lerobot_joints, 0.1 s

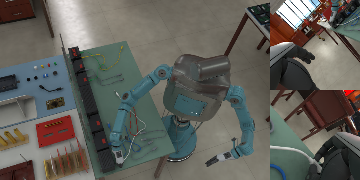R joints 44 37 -37 60 66 -45 -43, 604 -341 20, 14 -12 -98, 78 62 3, 1, tips 18 35 106, 19 56 108, 6 45 62. L joints 7 36 10 122 73 -77 -32, 422 255 183, 19 -23 -96, -61 73 -29, 96, tips 15 12 123, 21 -106 124, 4 -106 125. Torso joints 348. Base. Camera 1095 -119 1795, -52 -15 -84, -34 94 4
{"right_j1.pos": 44.2, "right_j2.pos": 36.7, "right_j3.pos": -37.4, "right_j4.pos": 59.9, "right_j5.pos": 65.9, "right_j6.pos": -45.1, "right_j7.pos": -42.6, "right_grip.pos": 1, "right_thumb_x.pos": 17.8, "right_thumb_y.pos": 34.8, "right_thumb_z.pos": 106.0, "right_index_x.pos": 18.6, "right_index_y.pos": 56.4, "right_index_z.pos": 107.6, "right_middle_x.pos": 6.4, "right_middle_y.pos": 44.8, "right_middle_z.pos": 62.3, "left_j1.pos": 6.9, "left_j2.pos": 35.5, "left_j3.pos": 10.3, "left_j4.pos": 122.0, "left_j5.pos": 72.8, "left_j6.pos": -77.1, "left_j7.pos": -31.8, "left_grip.pos": 100, "left_thumb_x.pos": 15.1, "left_thumb_y.pos": 12.0, "left_thumb_z.pos": 123.1, "left_index_x.pos": 21.2, "left_index_y.pos": -105.7, "left_index_z.pos": 124.2, "left_middle_x.pos": 4.1, "left_middle_y.pos": -106.2, "left_middle_z.pos": 125.3, "t1.pos": 348.0, "forward.pos": 0.0, "left.pos": 0.0, "turn_left.pos": 0.0}

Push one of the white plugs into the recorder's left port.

{"right_j1.pos": 43.6, "right_j2.pos": 37.3, "right_j3.pos": -38.4, "right_j4.pos": 61.4, "right_j5.pos": 60.1, "right_j6.pos": -41.5, "right_j7.pos": -40.9, "right_grip.pos": 0, "right_thumb_x.pos": 19.4, "right_thumb_y.pos": 48.9, "right_thumb_z.pos": 98.9, "right_index_x.pos": 21.6, "right_index_y.pos": 43.1, "right_index_z.pos": 99.1, "right_middle_x.pos": 6.4, "right_middle_y.pos": 44.6, "right_middle_z.pos": 63.0, "left_j1.pos": 7.1, "left_j2.pos": 35.5, "left_j3.pos": 10.1, "left_j4.pos": 122.0, "left_j5.pos": 72.7, "left_j6.pos": -77.1, "left_j7.pos": -31.7, "left_grip.pos": 100, "left_thumb_x.pos": 15.1, "left_thumb_y.pos": 12.0, "left_thumb_z.pos": 123.1, "left_index_x.pos": 21.2, "left_index_y.pos": -105.7, "left_index_z.pos": 124.2, "left_middle_x.pos": 4.1, "left_middle_y.pos": -106.2, "left_middle_z.pos": 125.3, "t1.pos": 348.0, "forward.pos": -0.1, "left.pos": -0.1, "turn_left.pos": 0.0}
